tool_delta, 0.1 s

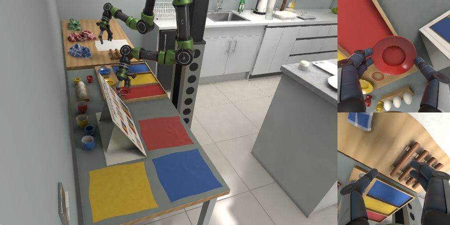R -447 722 1880, 1 100 0, 48 0 88, 70, tips 0 -44 146, 12 43 147, -12 43 147. L -221 806 1284, 0 100 0, -31 0 -95, 87, tips 0 53 145, 12 -51 146, -12 -51 146. Base. Camera 1685, 5 60 80, 100 -8 0

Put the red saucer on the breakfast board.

R500500500500500500499t500500500i500499500m500500500 L452510503500500498486t500488500i500510500m500510500 B500500500
